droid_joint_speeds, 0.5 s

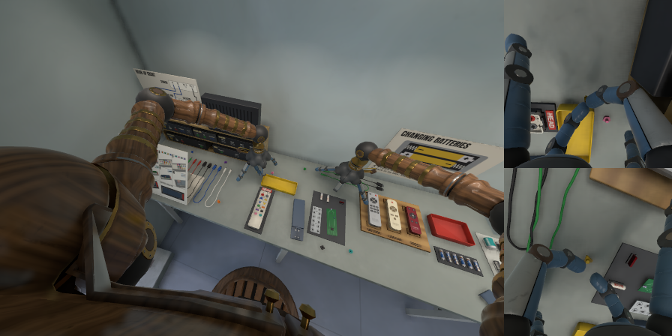R joints 41 79 -110 83 81 -69 -109, 741 -257 39, 0 1 -100, -90 44 0, 17, tips 0 -19 163, 144 0 159, 0 18 163, -146 0 158. L joints 37 88 -120 94 85 -60 -74, 682 199 46, 0 0 -100, 68 74 0, 1, tips 0 9 163, 126 0 173, 0 -11 163, -122 0 174. Torso joints 400. Base. Head 20 52. Camera 111 25 837, 58 21 -79, 34 -94 0

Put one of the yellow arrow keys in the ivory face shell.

[0.00, -0.01, 0.00, -0.01, 0.00, 0.00, 0.00, 0.91, 0.000, 0.000, 0.000, 0.000, 0.000, 0.000, 0.000, 0.000, 0.000, 0.000, 0.000, 0.000, 0.02, 0.03, -0.01, 0.32, -0.14, -0.03, 0.84, 1.00, 0.000, 0.000, 0.000, 0.000, 0.000, 0.000, 0.000, 0.000, 0.000, 0.000, 0.000, 0.000, 0.004, 0.000, 0.000, 0.000, 0.00, 0.00]
